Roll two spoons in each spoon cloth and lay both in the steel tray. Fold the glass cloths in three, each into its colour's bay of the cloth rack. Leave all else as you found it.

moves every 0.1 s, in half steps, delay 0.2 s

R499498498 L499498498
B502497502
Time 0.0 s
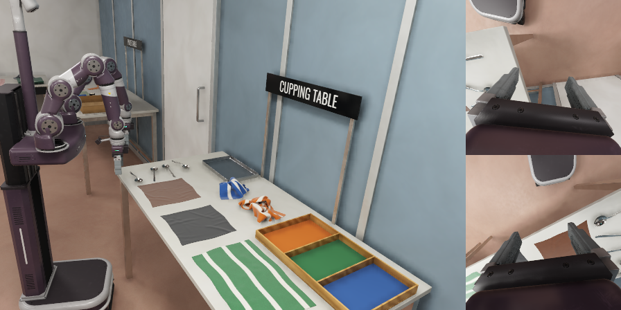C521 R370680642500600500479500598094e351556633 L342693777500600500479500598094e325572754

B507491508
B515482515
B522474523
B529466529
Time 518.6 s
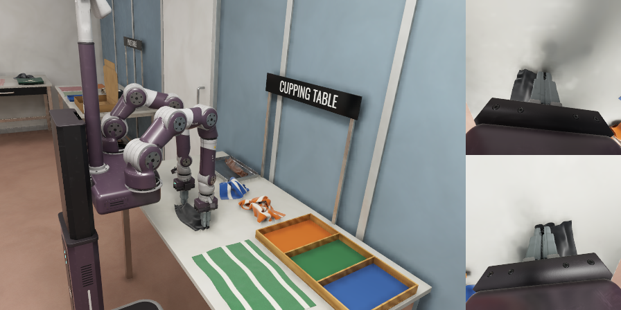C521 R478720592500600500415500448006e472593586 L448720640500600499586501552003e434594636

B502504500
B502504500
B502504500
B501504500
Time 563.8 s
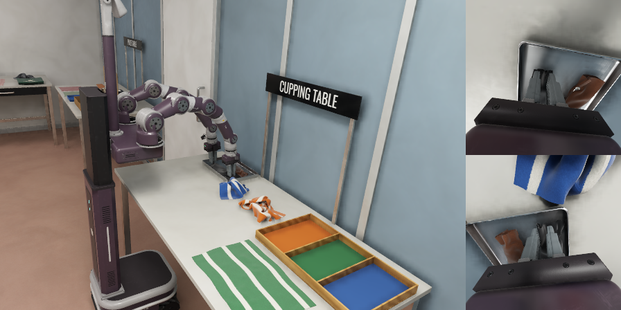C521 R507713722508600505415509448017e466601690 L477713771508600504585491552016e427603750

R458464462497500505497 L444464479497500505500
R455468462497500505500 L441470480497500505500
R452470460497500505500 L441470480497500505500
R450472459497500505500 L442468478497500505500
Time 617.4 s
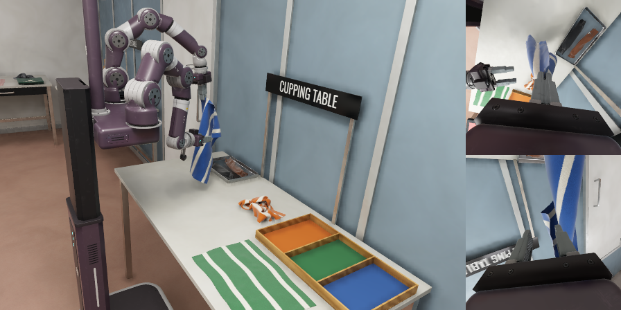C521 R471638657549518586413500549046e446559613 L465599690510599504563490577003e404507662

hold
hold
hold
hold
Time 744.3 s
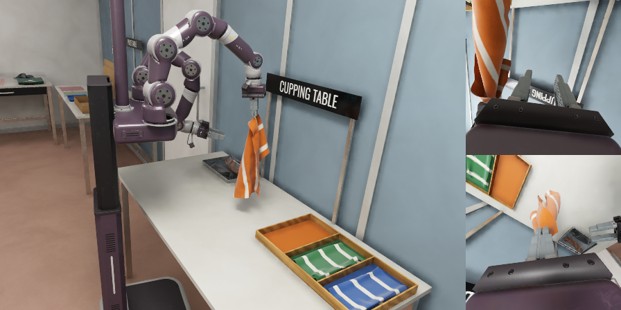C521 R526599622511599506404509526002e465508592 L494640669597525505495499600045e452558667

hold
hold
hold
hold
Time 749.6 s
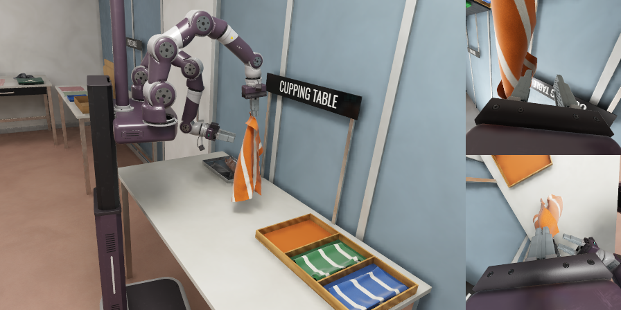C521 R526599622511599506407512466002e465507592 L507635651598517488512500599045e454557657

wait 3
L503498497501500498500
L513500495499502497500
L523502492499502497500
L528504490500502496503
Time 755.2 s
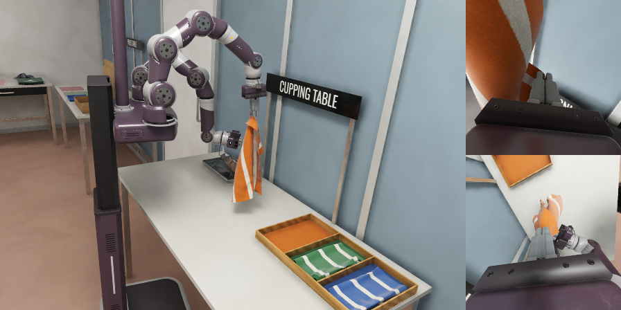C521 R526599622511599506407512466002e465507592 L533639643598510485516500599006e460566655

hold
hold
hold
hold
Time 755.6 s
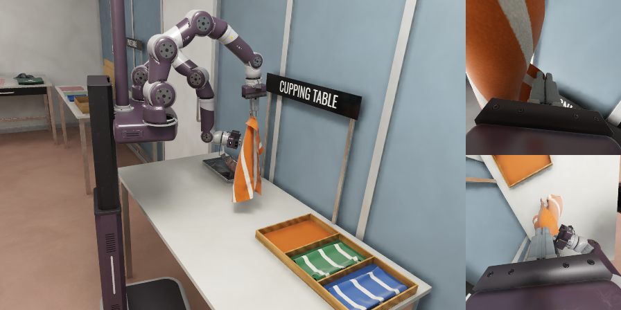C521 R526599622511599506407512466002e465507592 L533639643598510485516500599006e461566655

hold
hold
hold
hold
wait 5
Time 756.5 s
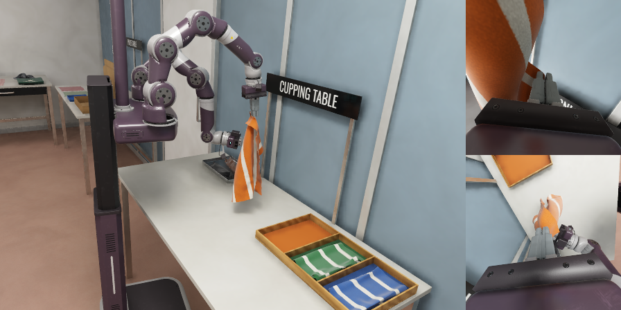C521 R526599622511599506407512466002e465507592 L533639643598510485516500599006e461566655

hold
hold
hold
hold
hold
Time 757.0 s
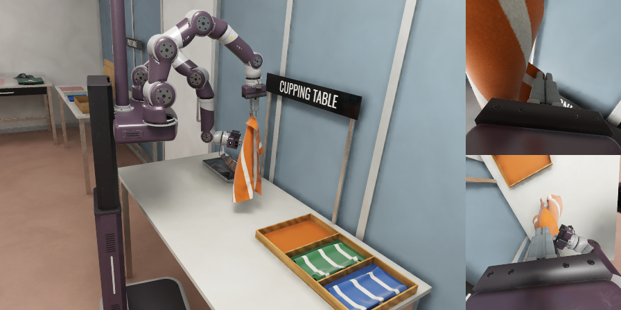C521 R526599622511599506407512466002e465507592 L533639643598510485516500599006e461566655

hold
hold
hold
hold
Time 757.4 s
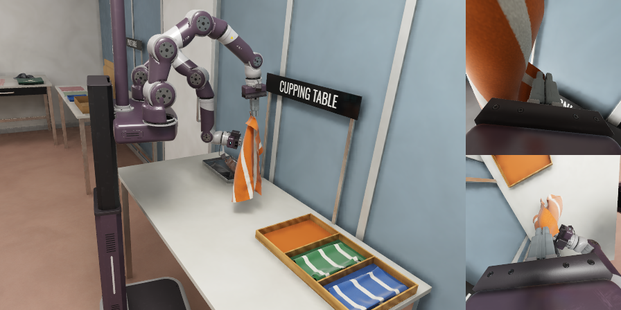C521 R526599622511599506407512466002e465507592 L533639643598510485516500599006e461566655

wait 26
R495498502 L498496506504500502500
R494498504 L496496509507498503500
R493498506500502500500 L494494513509498504500
R491498507 L495492517513498506500
R490498509502502501500 L495490522517498507500
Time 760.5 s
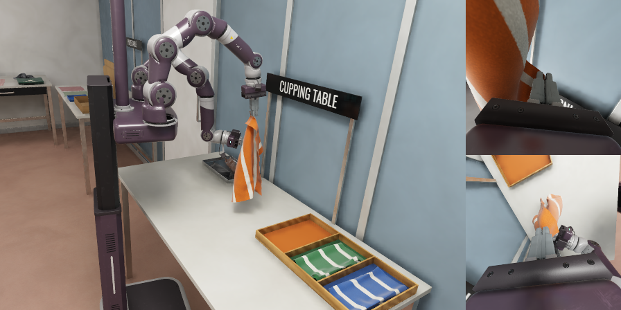C521 R525599623511599506406512467002e465507593 L532639645598513486515496599006e460564655

R489498510502504501500 L493488525522498510500
R486500512500504500500 L494486530526498511500
R486500513501504498500 L493484532527498514500
R485500515503506499500 L492484534527500514500
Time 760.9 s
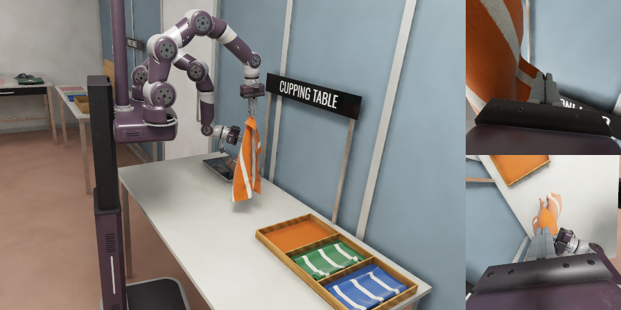C521 R523599625511599506405512470002e464507593 L531637651597522490514481597006e459557658

R485498515502506501500 L493486536526500516500
R487498514502504501500 L494484534526500516500
R487498514502504501500 L492484534526502516500
R486498513502506501500 L492484534526502516500
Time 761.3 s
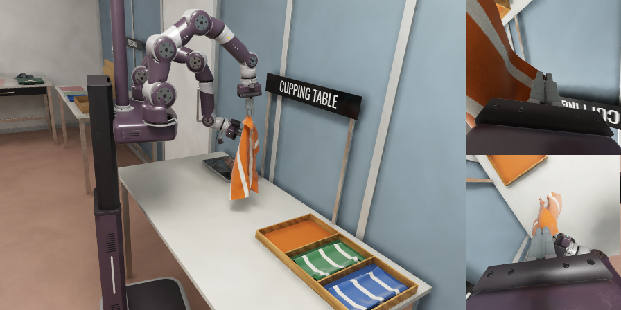C521 R521599628511599507404512474002e463507594 L530634658594535495518464591006e457547662

R486500513503506499500 L492484534526502516500
R487500516503506499500 L491484535526504516500
R487500516502506501500 L491484535524506515500
R486500518502506501500 L494486534523506517500
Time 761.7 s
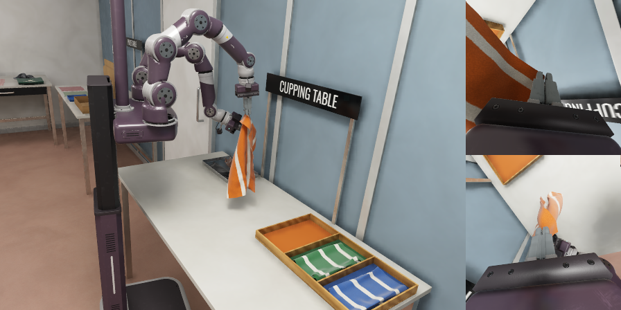C521 R518599631511599508403513479002e461507595 L528631666589546501526449582006e455538665

R486500518502506501500 L494486534523506517500
R487498516502506501500 L491486535521506516500
R486498518502506501500 L492486534521506516500
R486500518502506501500 L492486534521508518500
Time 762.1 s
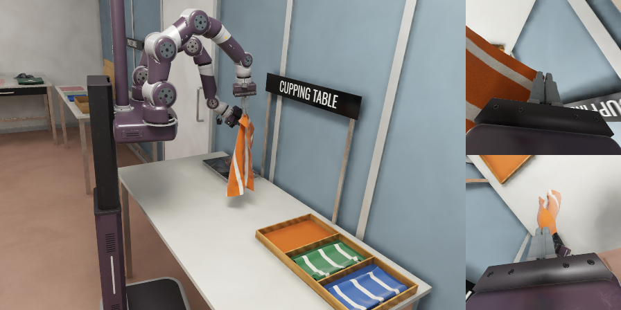C521 R515600636511599508402512484002e461507596 L527627675581558506538439569006e452531669

R485500520504506502500 L492484534521508518500
R485500520504508502500 L494484534520508515500
R487500520502508501500 L494484534520510515500
R487498520502506501500 L494484534519510517500
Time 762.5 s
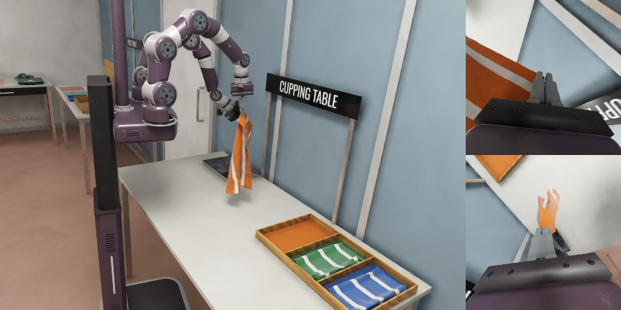C521 R513600640511599509401512489002e460507598 L526625682575565510549435558006e450526671

R486498522502508501500 L494486534517510516500
R486500522502508501500 L494486534517512516500
R488500523504508502500 L494484534517512516500
R487498525504508502500 L492484534515512515500
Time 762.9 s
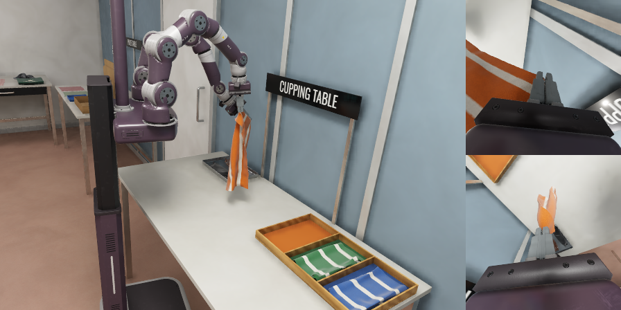C521 R510600645511599509401511495002e459507600 L525622690567573513562435544006e448522674

R485498524502508501500 L490484533515512515500
R486500522502508501500 L491484535513512514500
R485502524504508502500 L491484535513512514500
R485502524504508502500 L491484535513514514500
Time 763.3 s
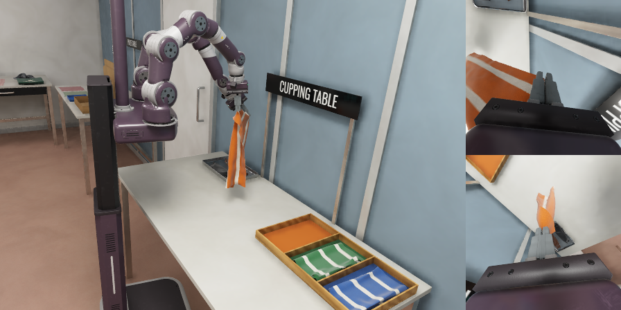C521 R507600651510599510401510502002e459508603 L523618698559580515574440529006e446519677

R487500525504510502500 L492484534513514514500
R487498525504510502500 L493484536511514516500
R487498525502508501500 L493484536511516516500
R486500527502510501500 L491484535510516513500
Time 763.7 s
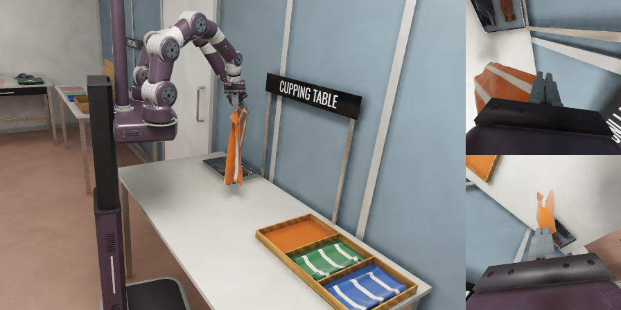C521 R505601657510599512401509509002e459509606 L522616705551584517583446516006e446517680

R488500528504510502500 L491484535510516513500
R486500527504510502500 L492484534510516513500
R486502527504510502500 L492482534510516513500
R485502529504510502500 L492482534510516513500
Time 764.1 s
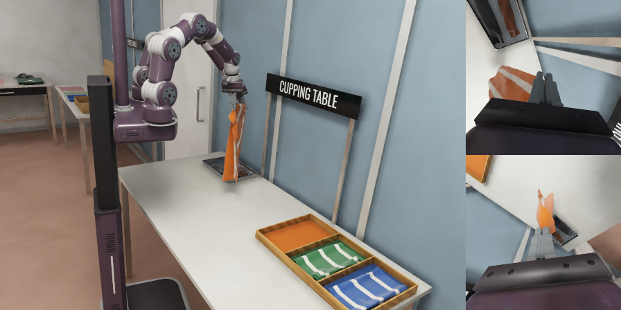C521 R502601663510599512402508516002e459510609 L520613713545588517589455502006e446516683

R485502529504510502500 L492484534510516513500
R487500531504510502500 L494486534508516512500
R487498531504510502500 L494484534506518511500
R487500529504510502500 L492484534506518511500
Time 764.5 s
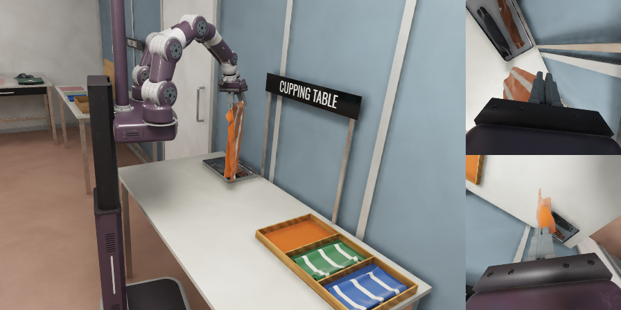C521 R500602670509599513403506524002e458512613 L519609721538591517592464487006e446516687

R487500529504510502500 L492484529506516511500
R488500528504510502500 L493486527506514511500
R490498524502510501500 L496486524507514509500
R490500522502508501500 L495488522505514509500
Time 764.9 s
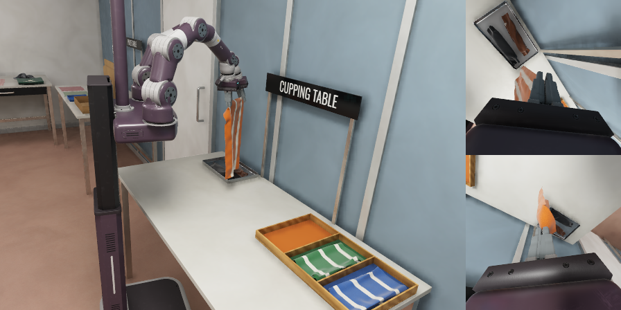C521 R497602677509598515405504532002e458514617 L518606729532593516593473474006e447517690

R491500520504506502500 L496488520503512508500
R491500516504506502500 L495490517502510505500
R492500514502506501500 L494490515502510505500
R492500509 L494492513502508505500
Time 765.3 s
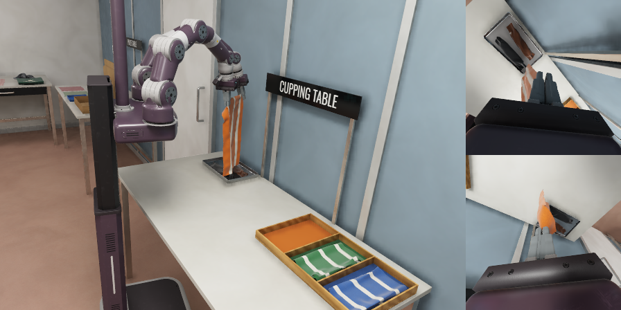C521 R495603683509598515407503537002e458516620 L517604734528595516591479465006e447518693

R492500508502504501500 L495492511503506503500
R495498507 L498494506501504503500
R496498505 L499494502501504503500
R497498501500502500500
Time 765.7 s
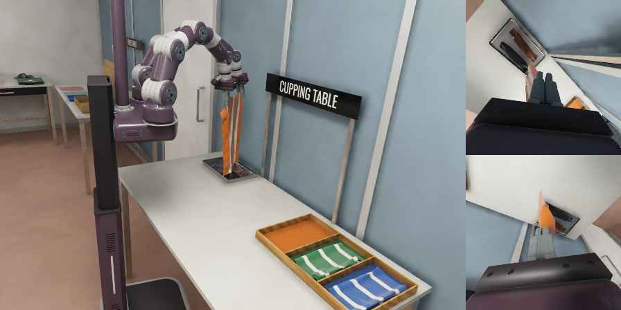C521 R494603685509598516408502540002e458517621 L516603737525595515590482460006e448519695

hold
hold
hold
hold
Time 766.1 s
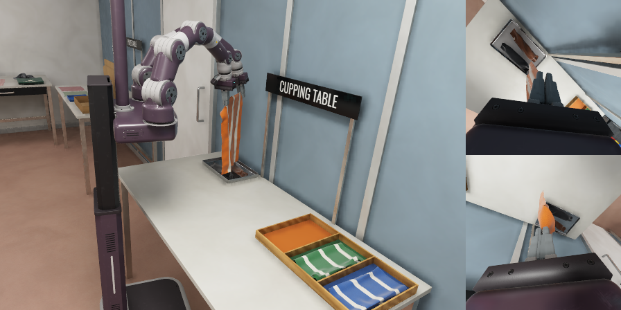C521 R494603686509598516408502540002e458517622 L516603737525596515589483459006e448519695

hold
R499498493 L499498493
hold
L498496495
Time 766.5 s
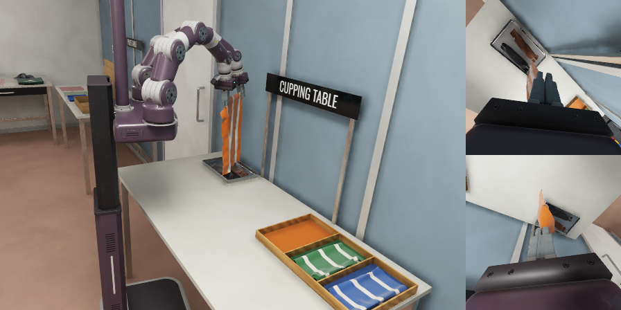C521 R494603686509598516408502540002e458517622 L516603737525596515590483459006e448519695

hold
hold
hold
hold
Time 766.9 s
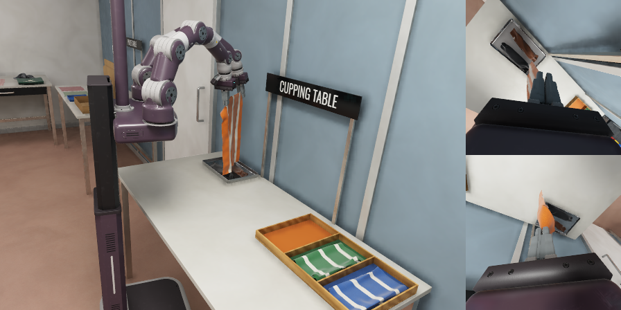C521 R494603685509598516408502540002e458517622 L516603737525596515590483459006e448518694

hold
hold
hold
hold
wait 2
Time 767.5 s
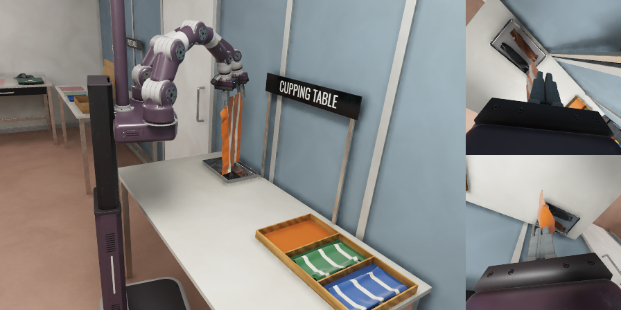C521 R494603685509598516408502540002e458517622 L516603737525596515589483459006e448519694

hold
hold
hold
hold
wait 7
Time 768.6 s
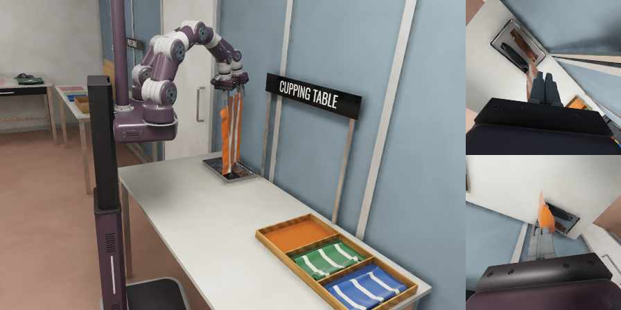C521 R494603685509598516408502540002e458517622 L516603737525596515589483459006e448519694

hold
hold
hold
hold
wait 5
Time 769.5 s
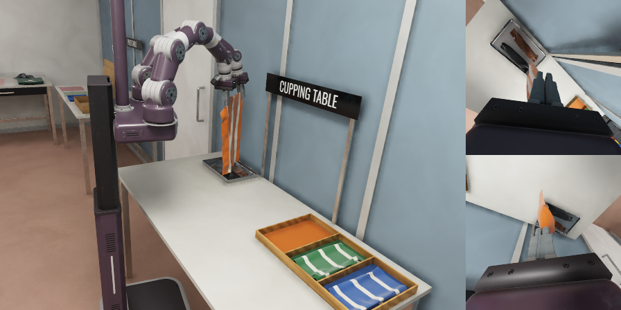C521 R494603685509598516408502540002e458517622 L516603737525596515590483459006e448518694

hold
hold
hold
hold
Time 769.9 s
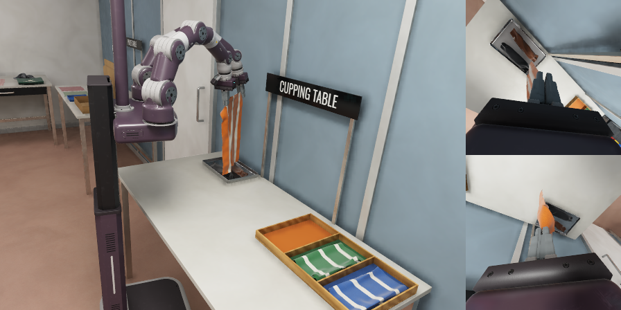C521 R494603685509598516408502540002e458517622 L516603737525596515590483459006e448519694

hold
hold
hold
hold
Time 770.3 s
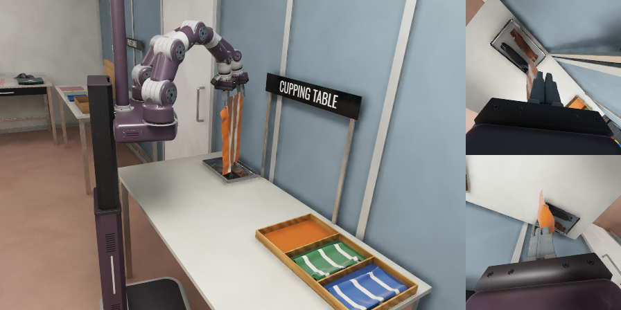C521 R494603685509598516408502540002e458517622 L516603737525596515589483459006e448519694

hold
hold
hold
hold
hold
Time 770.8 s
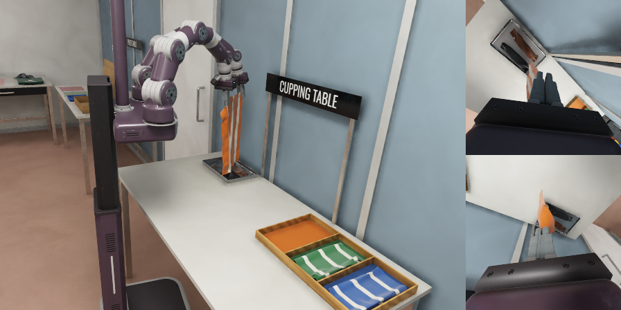C521 R494603685509598516408502540002e458517622 L516603737525596515589483459006e448518694

hold
hold
hold
hold
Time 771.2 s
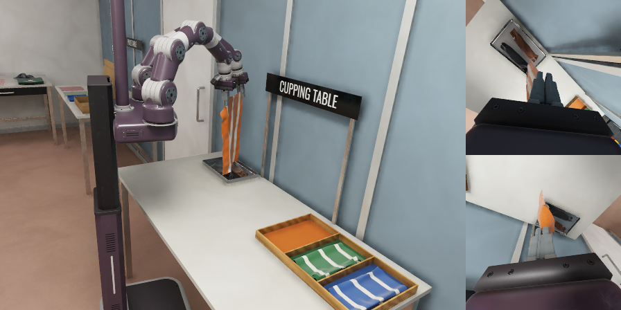C521 R494603685509598516408502540002e458517622 L516603737525596515590483459006e448518694

hold
hold
hold
hold
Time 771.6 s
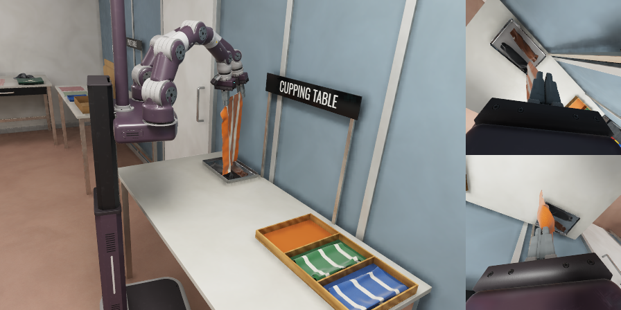C521 R494603685509598516408502540002e458517622 L516603737525596515590483459006e448519694

hold
hold
hold
hold
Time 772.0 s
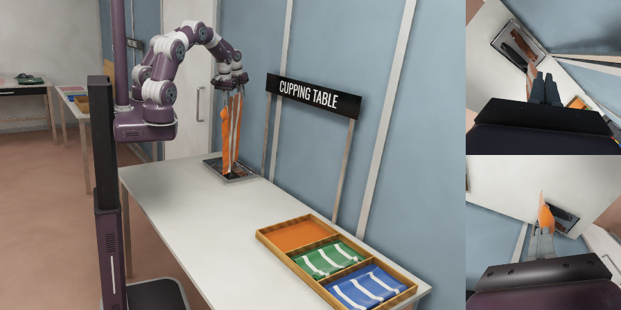C521 R494603685509598516408502540002e458517622 L516603737525596515589483459006e448519694

hold
hold
hold
hold
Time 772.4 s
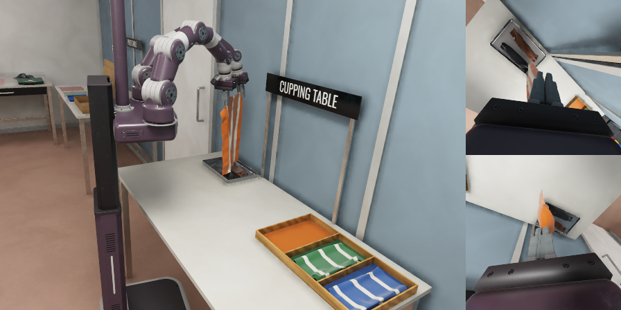C521 R494603685509598516408502540002e458517622 L516603737525596515590483459006e448519694

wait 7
R497498492
R496498489
R496498489
R496498489
R495498491
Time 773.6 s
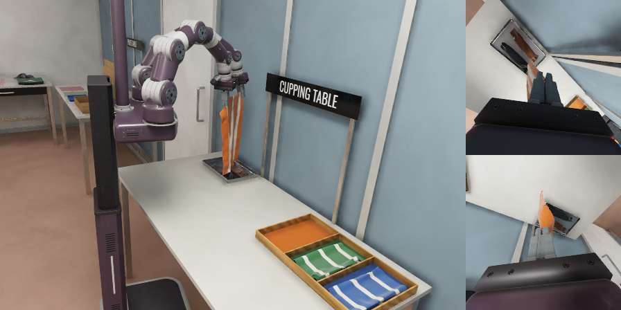C521 R494603684509598516408502540002e457516621 L516603737525596515590483459006e448518694

R495498491
R495500491
hold
hold
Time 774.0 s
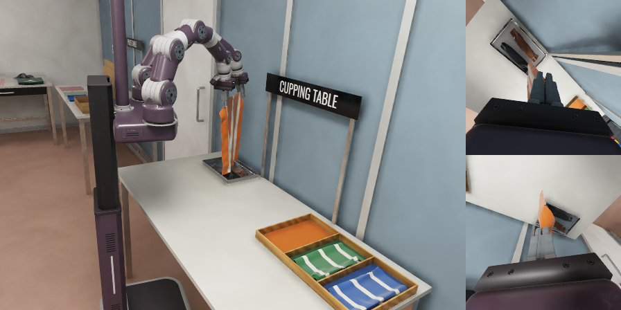C521 R493603684509598516408502540002e457516620 L516603736525596515590483459006e448518694

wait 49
R497498497
R500498500
R500500500
R500500500
R501498498
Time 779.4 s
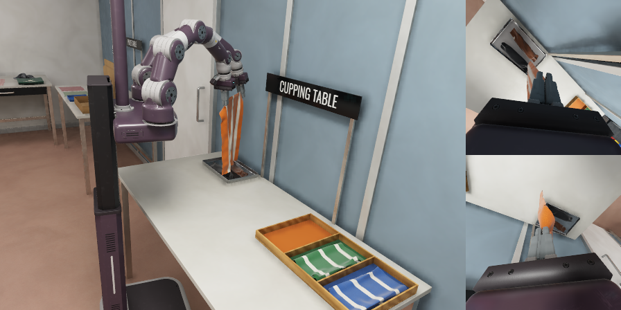C521 R494603684509598516408502540002e457516621 L516603736525596515589483459006e448518694

hold
hold
hold
B500499498
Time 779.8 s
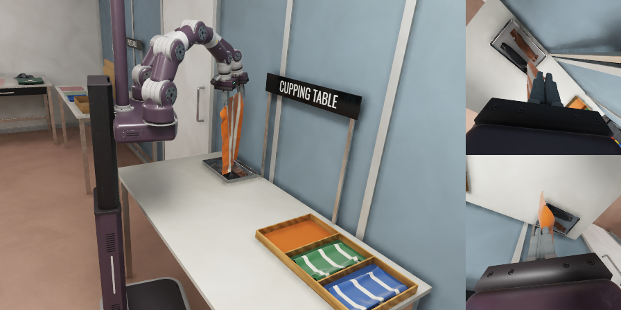C521 R494603685509598516408502540002e457516621 L516603737525596515590483459006e448518694

B501492488
B501481471
B502470455
B502463444
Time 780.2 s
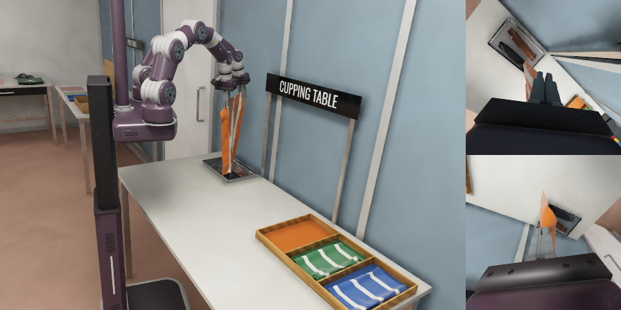C521 R498603679510598515410503544002e459516615 L522603730526596513588483455006e453518689

B502459438
B502458437
B502462443
R490498510498500500500 B501470454
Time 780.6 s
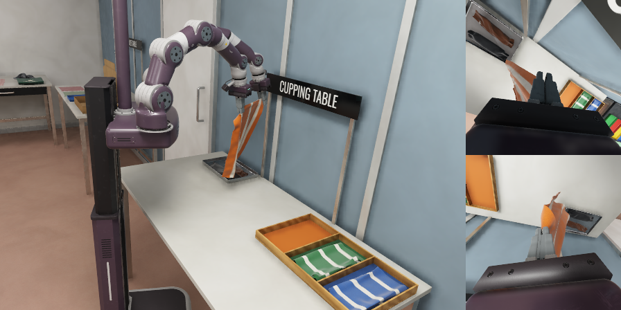C521 R516603640512598514420501560001e464516587 L549603686527596510578484439006e472518661

B501480468
B501490485
B504494489
B511489477
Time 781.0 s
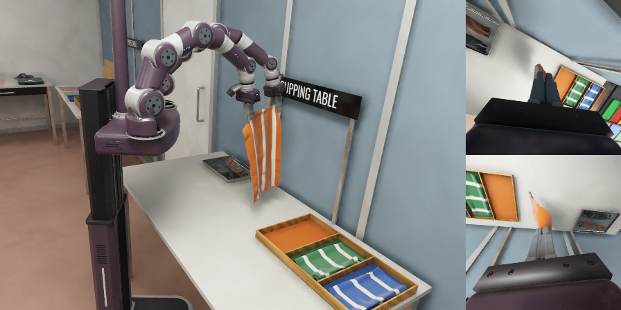C521 R520603620513598512426502568001e465517573 L558602662529596507571484432006e480518645

B518480461
B524473448
B527468440
B528467438
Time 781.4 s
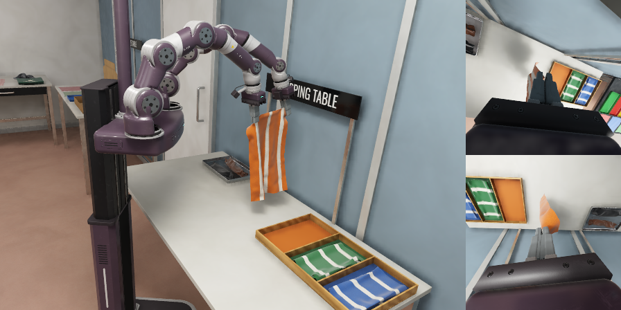C521 R533603597515598509436502577001e471517558 L576603633529596502561483423006e494519629

B525470443
B520476454
B514484469
B506494485
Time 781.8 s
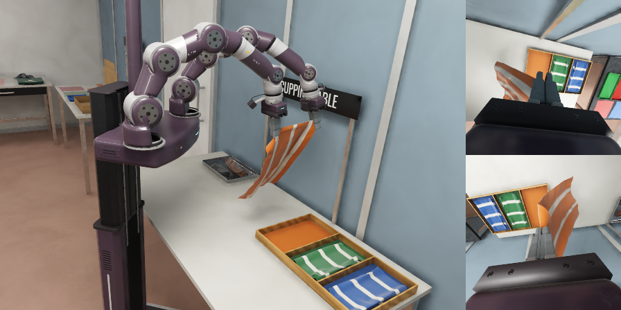C521 R544603565516598508448501585001e476516536 L592603594529596499550484415006e510518601

hold
hold
hold
hold
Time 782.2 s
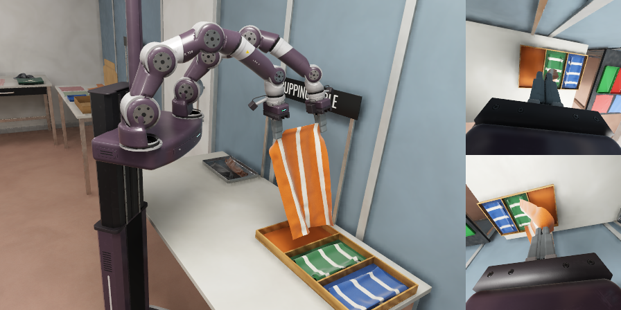C521 R543603563516598507450502587001e476516533 L592603591529596497547483413006e512518597

L500500490500500500500
hold
hold
hold
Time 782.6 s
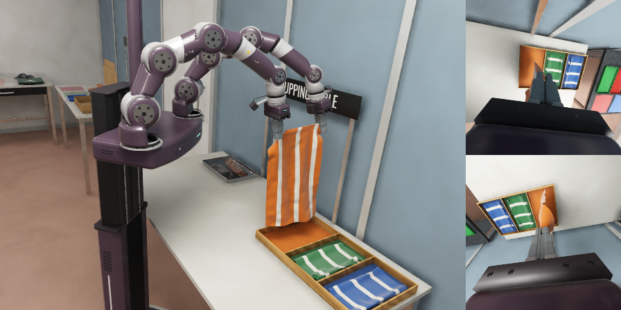C521 R544603561516598507451502587001e477517532 L593603590529596497547483413006e513518597

L497496503
L498498499
hold
hold
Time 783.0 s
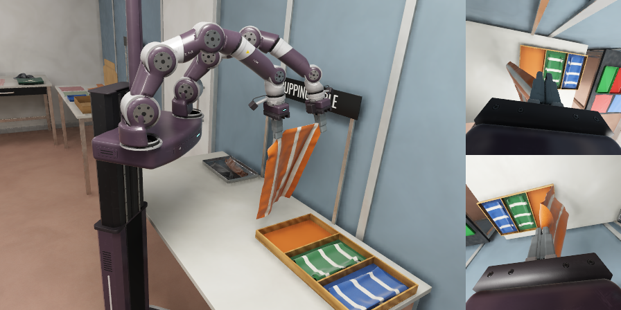C521 R544603562516598507450502587001e477517533 L592603591529596497547483414006e513518597

hold
hold
hold
hold
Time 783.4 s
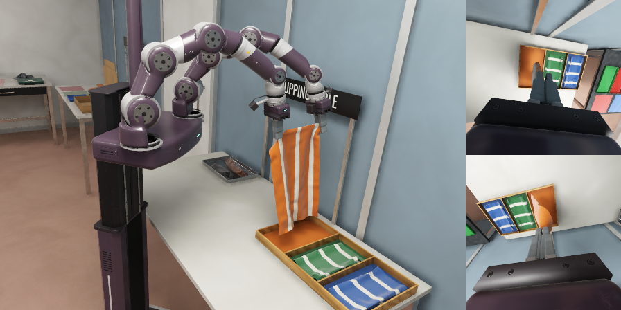C521 R544603562516598507450502587001e477517533 L593603590529596497547483414006e513518597

hold
hold
hold
hold
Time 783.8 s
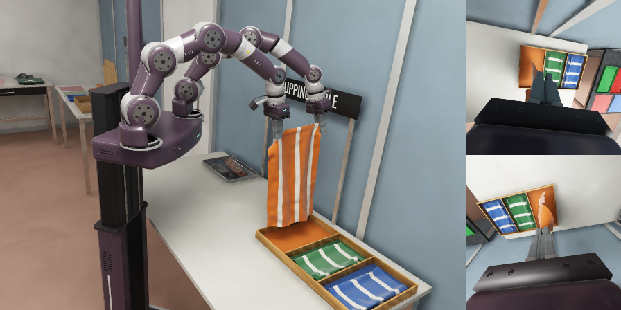C521 R544603562516598507450502587001e477517533 L593603590529596497547483414006e513518597

hold
hold
hold
hold
